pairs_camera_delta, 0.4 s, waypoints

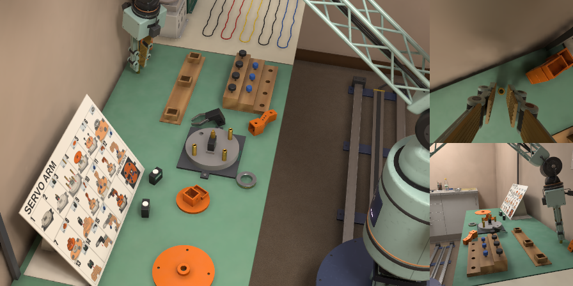R -263 -280 2095, -19 59 79, 67 -51 54, 23. Base. Camera 1339, 4 -71 -71

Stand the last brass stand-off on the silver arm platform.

position x=+0 y=-2 z=-1 rotation rx=-0.3 ry=-0.3 rz=-0.4 grip=-23
